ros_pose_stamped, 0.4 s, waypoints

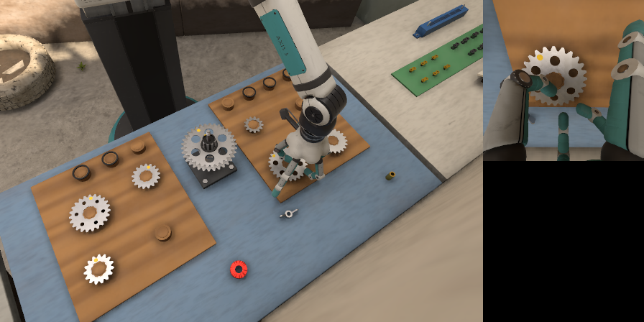R 642 334 39, 3 1 -100, 64 77 3, 43, tips 0 -29 133, 113 -36 129, 17 24 132, -17 24 133, -113 -37 129. Base. Camera 942 21 770, -43 20 -88, 33 94 5
pose: {position: {x: 0.6422, y: 0.3341, z: 0.0389}, orientation: {x: 0.341, y: 0.940, z: 0.009, w: 0.013}}
gripper: {position: 0.0425}
thumb: {thumb_x: 0.0000, thumb_y: -0.0294, thumb_z: 0.1329}
index: {index_x: 0.1132, index_y: -0.0365, index_z: 0.1289}
middle: {middle_x: 0.0170, middle_y: 0.0236, middle_z: 0.1322}
ring: {ring_x: -0.0173, ring_y: 0.0237, ring_z: 0.1327}
little: {little_x: -0.1126, little_y: -0.0366, little_z: 0.1293}
base: {forward: 0.0000, left: 0.0000, turn_left: 0.000}

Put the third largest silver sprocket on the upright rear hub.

pose: {position: {x: 0.6201, y: 0.3131, z: 0.0553}, orientation: {x: 0.122, y: 0.993, z: -0.001, w: 0.000}}
gripper: {position: 0.0428}
thumb: {thumb_x: 0.0000, thumb_y: -0.0292, thumb_z: 0.1330}
index: {index_x: 0.1121, index_y: -0.0370, index_z: 0.1290}
middle: {middle_x: 0.0169, middle_y: 0.0233, middle_z: 0.1321}
ring: {ring_x: -0.0174, ring_y: 0.0237, ring_z: 0.1325}
little: {little_x: -0.1121, little_y: -0.0366, little_z: 0.1298}
base: {forward: -0.0001, left: 0.0000, turn_left: 0.000}
